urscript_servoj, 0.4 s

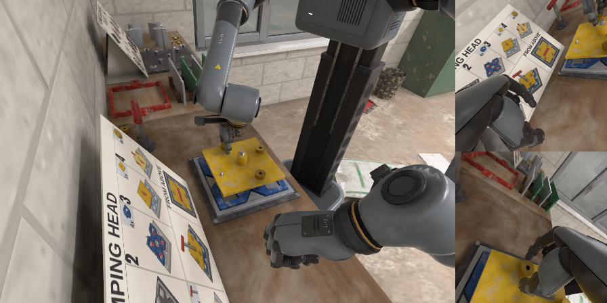R joints 90 2 -125 32 -55 97 -15, 533 -7 864, 0 0 -100, -59 -81 0, 18, tips 17 23 124, 26 70 125, 6 43 74, -13 40 66. L joints 69 57 -101 43 -21 52 95, 686 326 915, 0 0 -100, -57 82 0, 24, tips 17 -19 124, 26 -74 125, 6 -44 75, -13 -41 66. Torso joints 696. Camera 906 402 1324, -51 -55 -66, -75 66 2
servoj([1.5737, 0.0319, -2.1876, 0.5649, -0.9547, 1.6915, -0.2566]) # right
rq_move(208) # right
set_thumb([0.017, 0.023, 0.124]) # right
set_index([0.026, 0.070, 0.125]) # right
set_middle([0.006, 0.043, 0.074]) # right
set_ring([-0.013, 0.040, 0.066]) # right
servoj([1.2130, 0.9985, -1.7571, 0.7421, -0.3718, 0.9088, 1.6512]) # left
rq_move(192) # left
set_thumb([0.017, -0.019, 0.124]) # left
set_index([0.026, -0.074, 0.125]) # left
set_middle([0.006, -0.044, 0.075]) # left
set_ring([-0.013, -0.041, 0.066]) # left
set_torso([0.696])

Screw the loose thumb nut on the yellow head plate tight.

servoj([1.5746, 0.0336, -2.1870, 0.5692, -0.9548, 1.6894, -0.2557]) # right
rq_move(215) # right
set_thumb([0.017, 0.026, 0.124]) # right
set_index([0.026, 0.067, 0.125]) # right
set_middle([0.006, 0.044, 0.074]) # right
set_ring([-0.013, 0.040, 0.067]) # right
servoj([1.2127, 0.9980, -1.7571, 0.7407, -0.3714, 0.9094, 1.6508]) # left
rq_move(191) # left
